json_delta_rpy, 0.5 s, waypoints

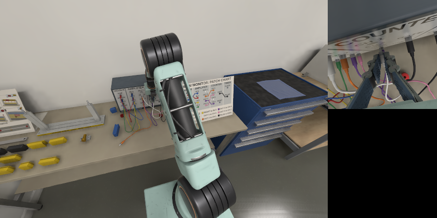R 670 35 113, 32 0 -95, -3 -100 -1, 11. Base. Head -14 46. Camera -2 115 706, 68 -17 -72, -25 -97 0

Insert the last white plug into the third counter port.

{"arm": {"position": {"x": 19.1, "y": -1.7, "z": -1.5}, "rotation": {"roll": 0.0, "pitch": -0.2, "yaw": 0.0}, "grip": 0.00}, "base": {"forward": -0.1, "left": 0.0, "turn_left": 0.0}, "head": {"pan": 0.0, "tilt": -0.1}}
